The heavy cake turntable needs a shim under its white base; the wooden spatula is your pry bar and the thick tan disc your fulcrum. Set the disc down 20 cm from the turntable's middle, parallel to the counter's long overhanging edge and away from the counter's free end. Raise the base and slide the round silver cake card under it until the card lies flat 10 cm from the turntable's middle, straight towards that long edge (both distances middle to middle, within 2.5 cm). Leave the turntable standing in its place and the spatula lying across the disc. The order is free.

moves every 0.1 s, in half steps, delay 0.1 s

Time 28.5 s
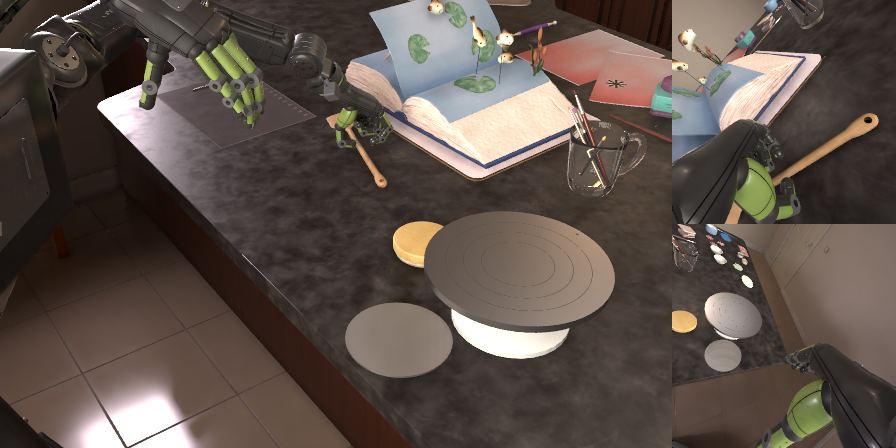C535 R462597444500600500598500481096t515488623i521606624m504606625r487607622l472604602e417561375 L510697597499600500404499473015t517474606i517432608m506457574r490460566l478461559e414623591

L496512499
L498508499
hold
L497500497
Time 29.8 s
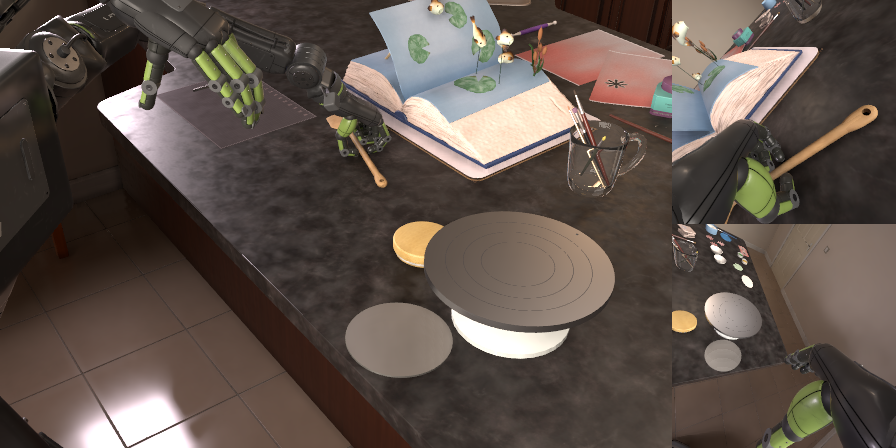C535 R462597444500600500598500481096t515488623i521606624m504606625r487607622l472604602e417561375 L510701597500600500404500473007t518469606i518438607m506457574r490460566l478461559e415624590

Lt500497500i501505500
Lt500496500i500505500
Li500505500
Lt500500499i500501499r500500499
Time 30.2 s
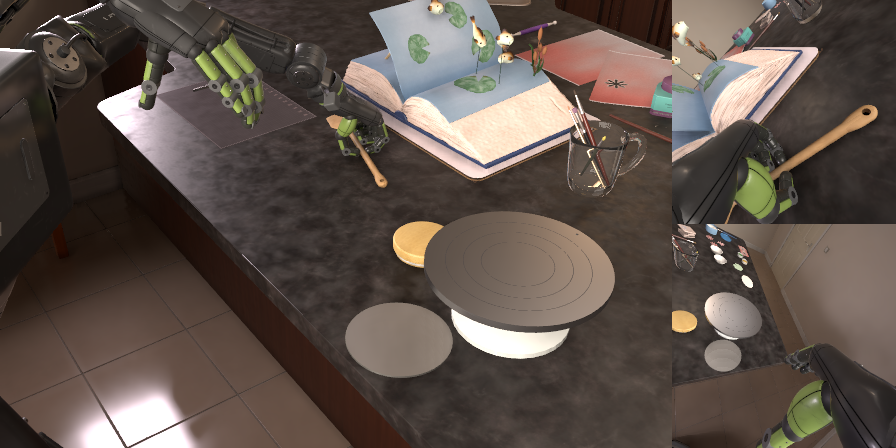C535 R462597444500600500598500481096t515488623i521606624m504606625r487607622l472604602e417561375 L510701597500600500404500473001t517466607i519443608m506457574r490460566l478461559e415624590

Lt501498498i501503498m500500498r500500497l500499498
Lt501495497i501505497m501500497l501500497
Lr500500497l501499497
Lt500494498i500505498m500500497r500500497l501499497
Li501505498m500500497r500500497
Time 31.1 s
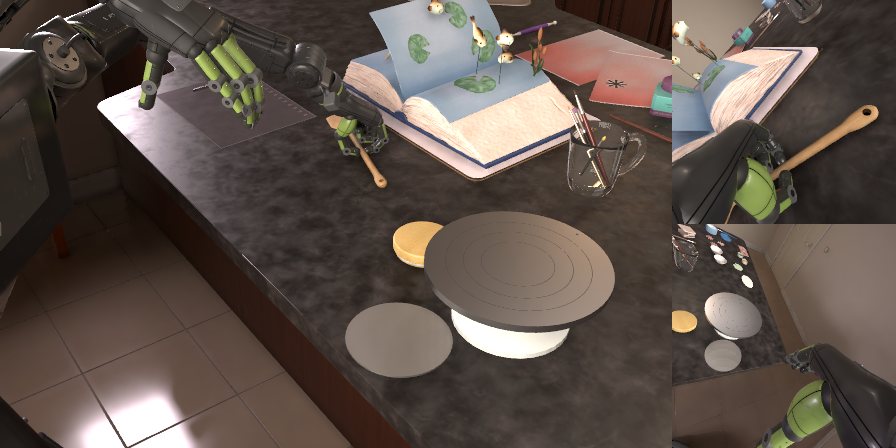C535 R462597444500600500598500481096t515488623i521606624m504606625r487607622l472604602e417561375 L510701597500600500404500473000t518466606i519444607m507457567r490460559l479460553e415624590

hold
hold
Lt501488494i502511494m500499499r500498500
L498498499t503481488i504517488
L498490499t503478485i505520485m500499499r499498499
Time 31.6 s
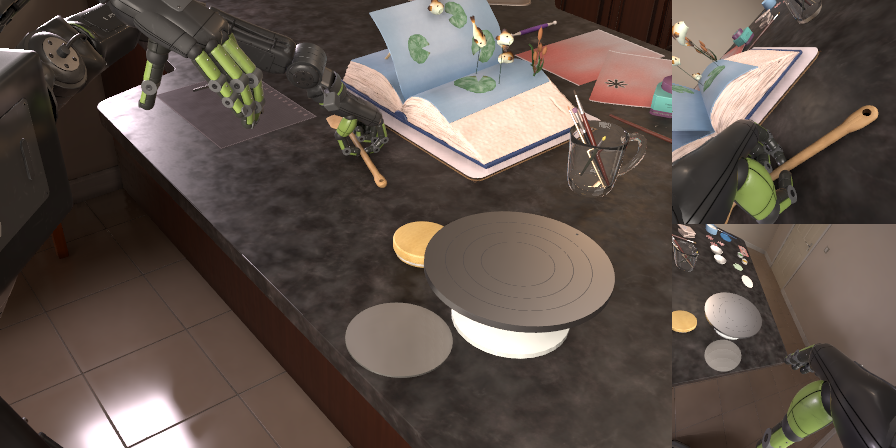C535 R462597444500600500598500481096t515488623i521606624m504606625r487607622l472604602e417561375 L510701597500600500404500473000t518465606i519444608m507456565r490458557l478459552e415624590

L498482499t503478486i505521484m500499499l500499499
L498474499
L497468497m500499499
L496454493500504500500
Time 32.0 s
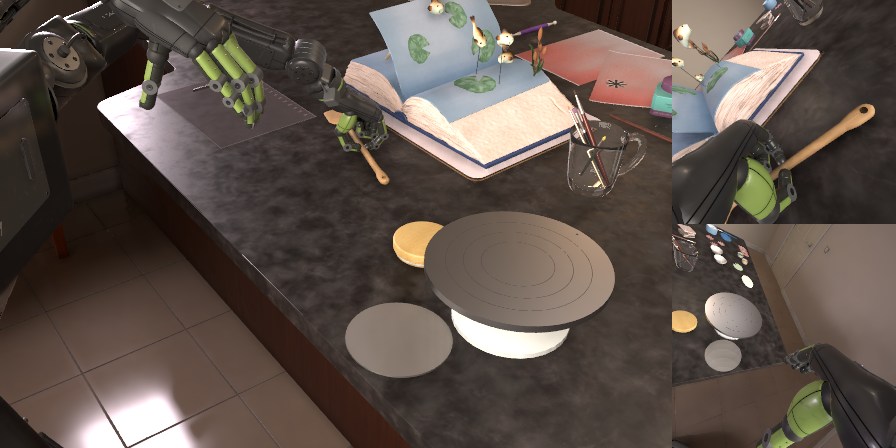C535 R462597445500600500598500481096t515488623i521606624m504606625r487607622l472604602e417561375 L510699597499600500404500473000t518464605i519444608m507455564r490457556l478458551e414623591

L494444487500510500500
L488460472500526500500
L481484456500540500500
L477496450500544500500
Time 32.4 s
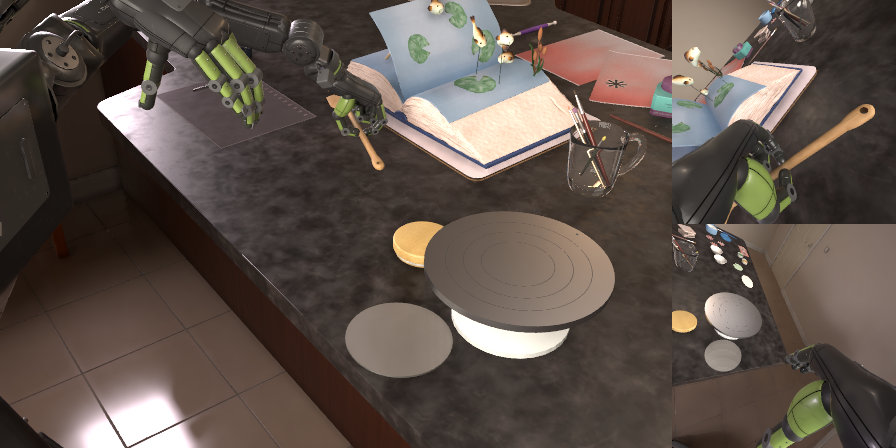C535 R462597444500600500598500481096t515488623i521606624m504606625r487607622l472604602e417561375 L509689594499600500401499483000t518464605i519444608m507455563r489457556l478458551e411619591

L477498448500546500500
L477496448500548500500
L477496450498548501500
L478496452498548501500
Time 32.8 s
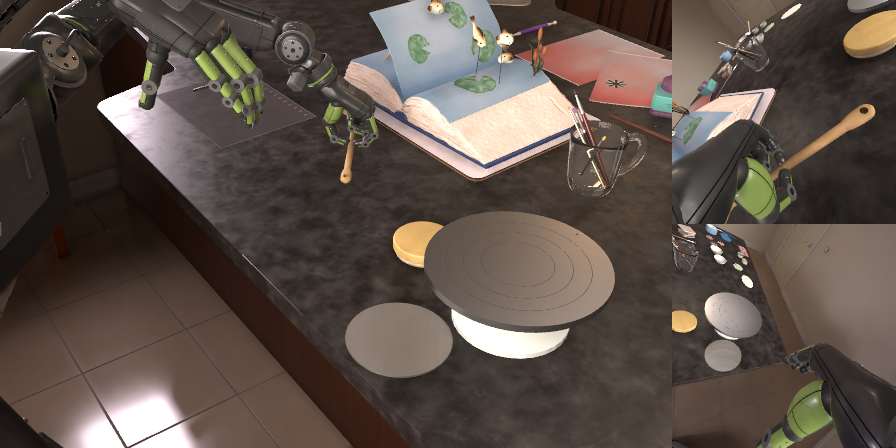C535 R462597444500600500598500481096t515488623i521606624m504606625r487607622l472604602e417561375 L504689583500600501402499518000t518464605i519444608m507455563r489457556l478458551e409617592

L480498454500548500500
L487498456499548498500
L490498459500546500500
L493498462500546500500
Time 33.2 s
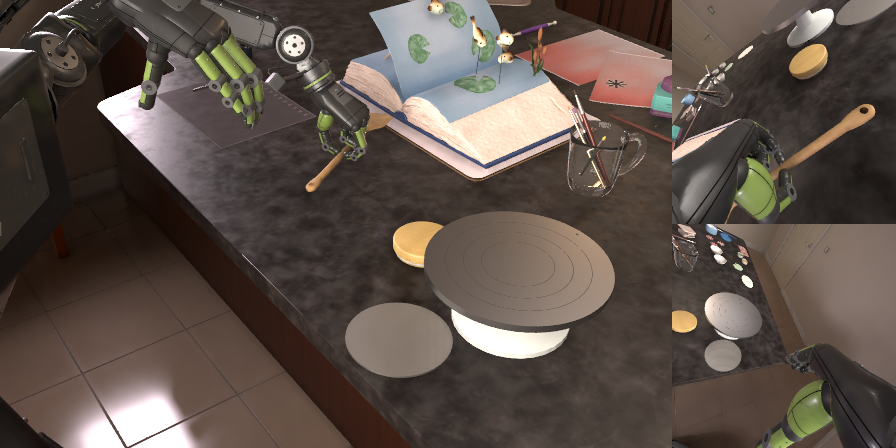C535 R462597444500600500598500481096t515488623i521606624m504606625r487607622l472604602e417561375 L500689573500600500415500552000t518464605i519444608m507455563r489457556l478458551e409618592

L498496465498548501500
L502496470498548501500
L502498472500546500500t502479488i505522483r500500499
L504498472500546500500
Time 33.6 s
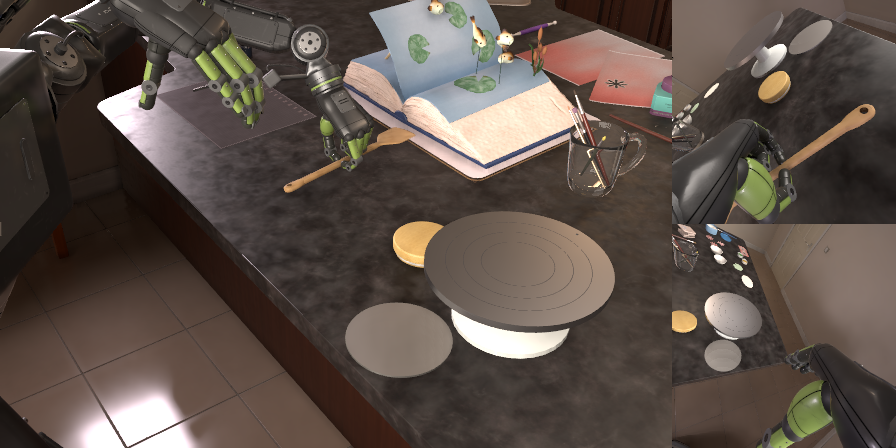C535 R462597444500600500598500481096t515488623i521606624m504606625r487607622l472604602e417561375 L500689566500600500439500579000t518464605i519444608m507455563r489457556l478458551e415623590

L504498472500548500500e545522483
L504498472500548500500
L505496474502546499500
L502498472500546500500
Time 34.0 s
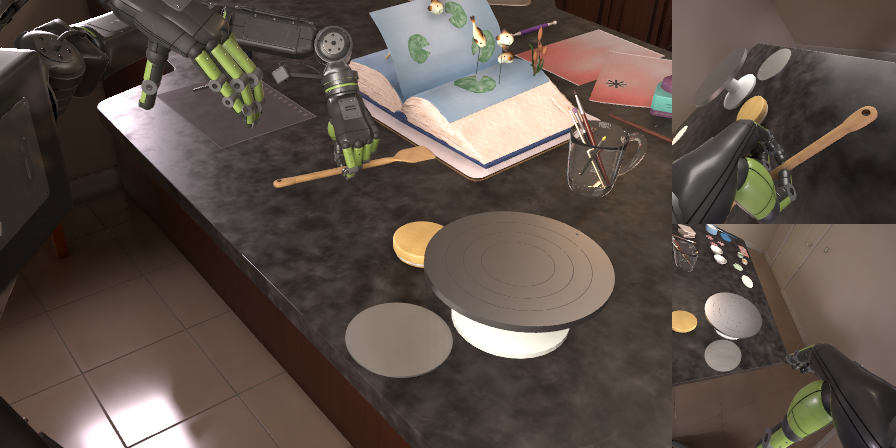C535 R462597444500600500598500481096t515488623i521606624m504606625r487607622l472604602e417560375 L502689559500600500476500597000t518464606i519444608m507455563r490457556l478458551e427629586

L504496472500546500500
L505500474500544500500
L503504476500538500500
L499522484501524502500i505522481
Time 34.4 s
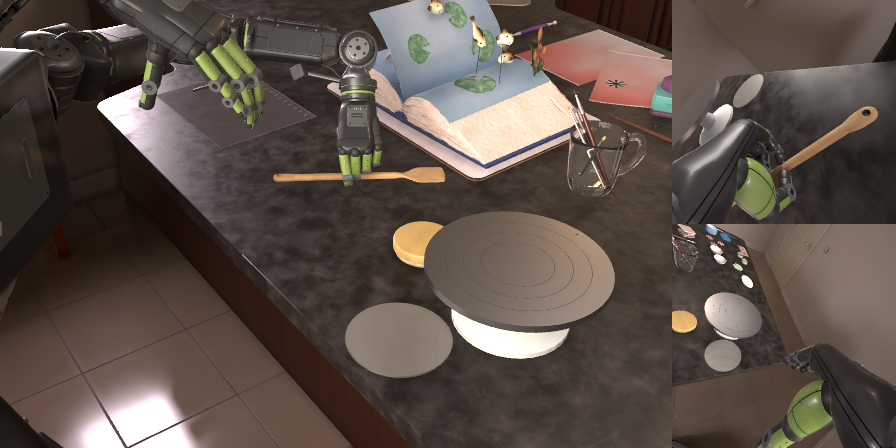C535 R462597444500600500598500481096t515488623i521606624m504606625r487607622l472604602e417560375 L503690554500600500506500600000t518464606i519444608m507455563r490457556l478458551e434633581

L498540492502512499500
L497542497502506499500
L498532499
L498522499
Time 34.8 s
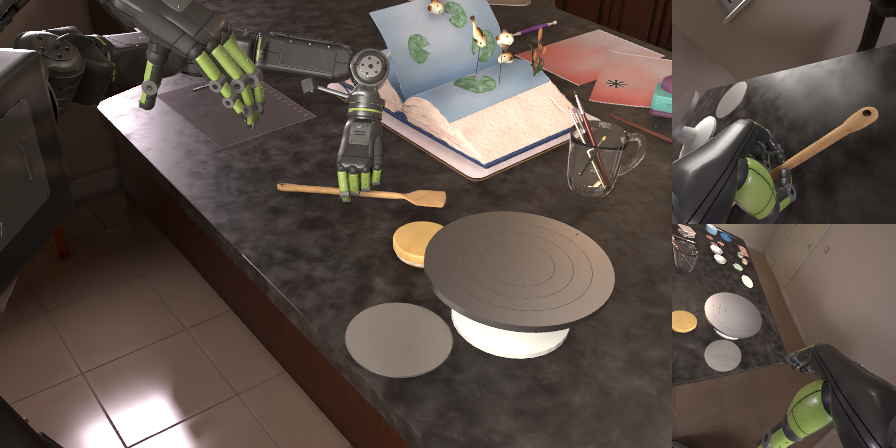C535 R462597444500600500598500481096t515488623i521606624m504606625r487607622l472604602e417560376 L503697552500600500519500598000t518464606i519444608m507455563r490457556l478458551e439636577

L498514499
hold
hold
hold
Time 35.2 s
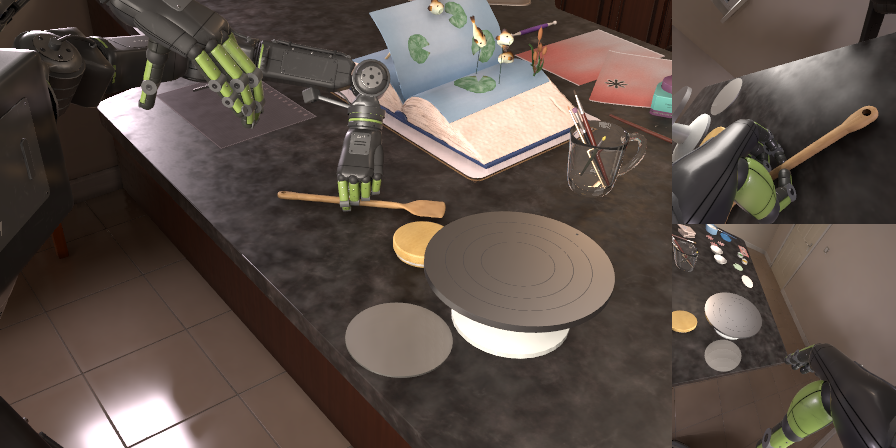C535 R462597444500600500598500481096t515488623i521606624m504606625r487607622l472604602e417560375 L503701552500600500519500598000t518464606i519444608m507455563r490457556l478458551e439638577

L498500499t502484492i504518487
Lt500494497i501507496
Lt500501500i500499500
Lt500503501i500497500
Lt500505501i500495500
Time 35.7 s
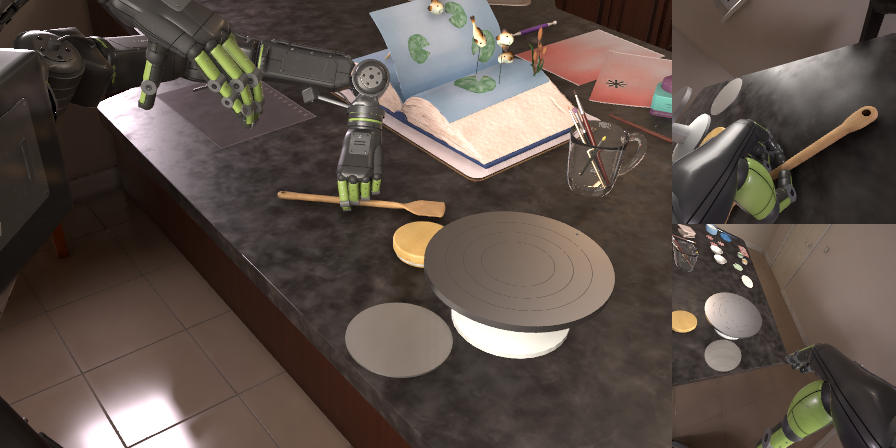C535 R462597444500600500598500481096t515488623i521606624m504606625r487607622l472604602e417560376 L503701552500600500519500598001t517465606i519444608m507455563r490457556l478458551e439638577

Lt499511501i498487500m500501505r500502504l501502504
Lt499511500i498486499m500502507r500501504l500501503
Lt500510501i498487499m500502507r500502507l501502506
Lt500506500m500500506l500501503
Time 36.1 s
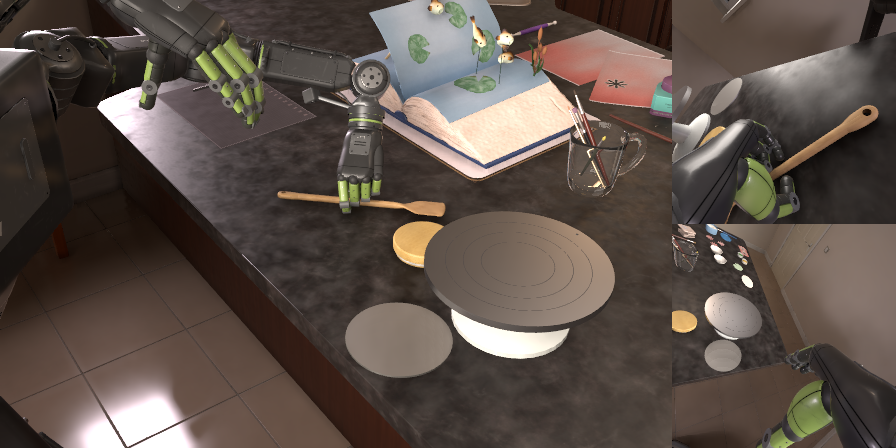C535 R462597444500600500598500481096t515488623i521606624m504606625r487607622l472604602e417560376 L503701552500600500519500598015t517474607i517433607m507456567r490459559l478460553e439638577

Lt501500500i500499501m500500505r500501506l501501505
Lt501492498i501507499m500500502r500500502l501500502
Lt501483495i502516495m500500498r500500499l501500500
Lt502477491i504521490r500500497l501500497
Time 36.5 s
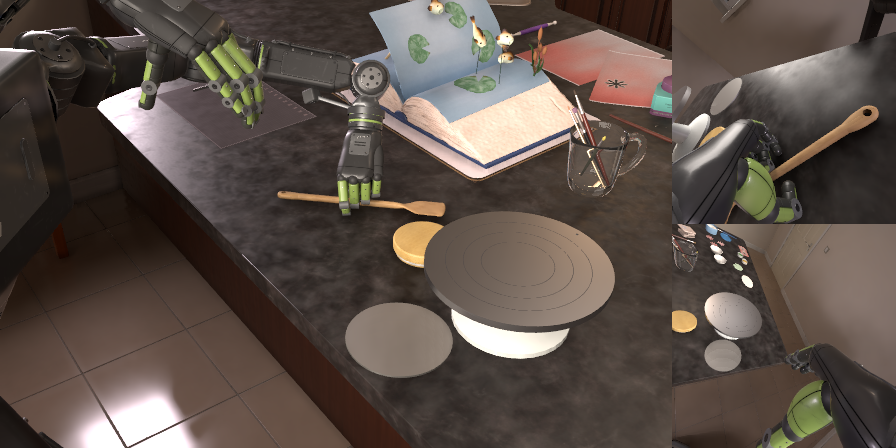C535 R462597444500600500598500481096t515488623i521606624m504606625r487607622l472604602e417560375 L503701552500600500519500598019t517477606i517428607m507457574r490460565l479461558e439638577

Lt502482493i503516493m500500497r500500497
Lt499510504i498491505m500500502r500500502l500500502
Lt499512504i498490506r500500502
Lt499514504i497488506
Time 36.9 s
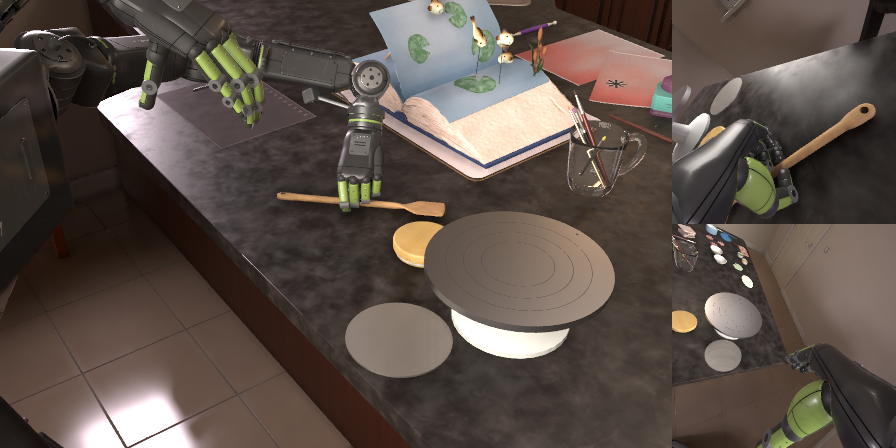C535 R462597444500600500598500481096t515488623i521606624m504606625r487607622l472604602e417560375 L503701552500600500519500598001t518465603i519440603m507457571r490460563l479461556e439638577

Lt499505501i499496501m500500502r500500502
L498496499l500500501
R499502498 L498486499t500498499
R500508500499498498500 L497470497500498500500i500500501
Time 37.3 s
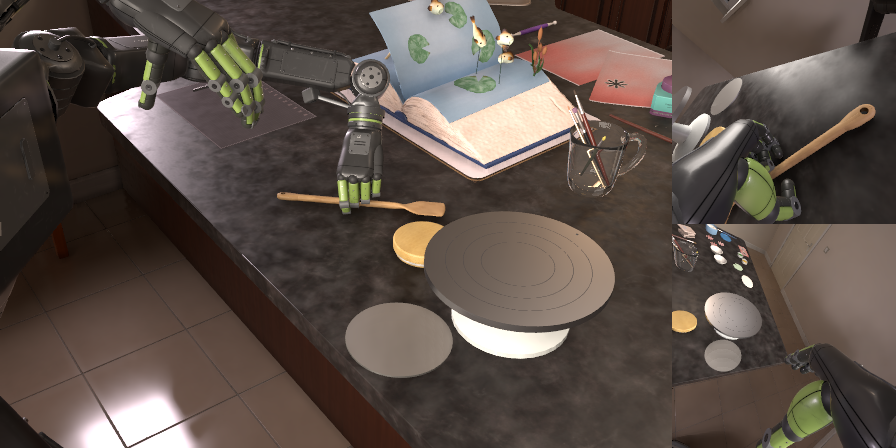C535 R462597444500600500598500481096t515488623i521606624m504606625r487607622l472604602e417560375 L503701552500600500519500598017t517476607i517431608m507457574r490460566l479461559e439638577

R503516503501496498500 L498450499500494500500i500501500
R506520505501496498500 L496442499500488500500
R508528506499494498500 L494458500499468498500
R510536507501494496500 L490484501500448500500e452472535
